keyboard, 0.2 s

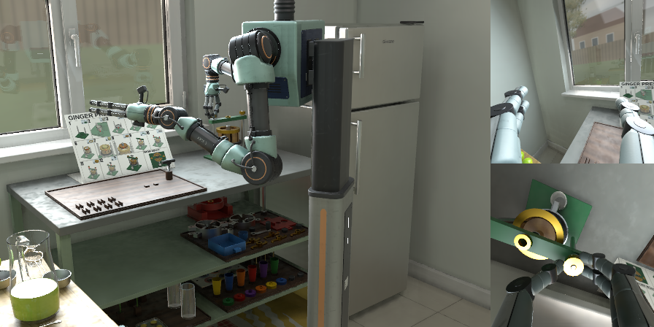R -150 435 2501, -1 100 0, -46 0 -89, 21, tips 0 -19 145, 12 18 146, -12 19 147. L -432 276 1740, -91 -8 40, 38 18 91, 126, tips 0 75 145, 12 -74 147, -12 -74 147. Base. Camera 650, 0 26 97, 100 1 0

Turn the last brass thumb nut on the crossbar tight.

R> d1 e25 x15 index 0 -1 0 middle 0 -1 0
